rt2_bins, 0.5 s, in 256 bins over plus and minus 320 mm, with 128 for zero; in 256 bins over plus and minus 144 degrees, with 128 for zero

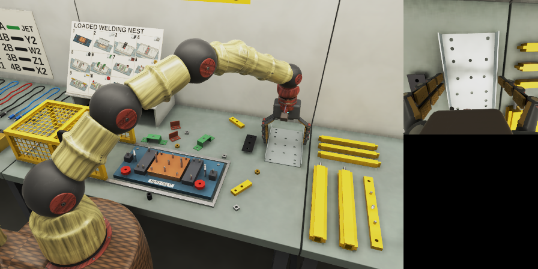R 649 -509 840, 0 -8 -100, -3 -100 8, 132. Camera -364 -461 1603, 77 22 -60, 25 -97 -2

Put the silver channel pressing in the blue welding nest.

0 128 126 125 129 128 128 0
